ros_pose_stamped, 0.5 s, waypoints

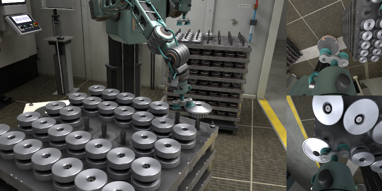R 715 -248 193, 7 19 -98, -59 -79 -19, 0. L 459 -33 437, 0 0 -100, 0 -100 0, 40. Camera 1340 -865 585, -76 53 -38, 57 82 2
right_pose: {position: {x: 0.7155, y: -0.2484, z: 0.1933}, orientation: {x: -0.945, y: 0.311, z: -0.005, w: 0.100}}
right_gripper: {position: 0.0000}
left_pose: {position: {x: 0.4587, y: -0.0326, z: 0.4373}, orientation: {x: -1.000, y: 0.000, z: 0.000, w: 0.000}}
left_gripper: {position: 0.0400}

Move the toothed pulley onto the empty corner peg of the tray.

right_pose: {position: {x: 0.7163, y: -0.2451, z: 0.1921}, orientation: {x: -0.946, y: 0.310, z: -0.004, w: 0.094}}
left_pose: {position: {x: 0.4577, y: -0.0327, z: 0.4377}, orientation: {x: -1.000, y: 0.000, z: 0.000, w: 0.000}}
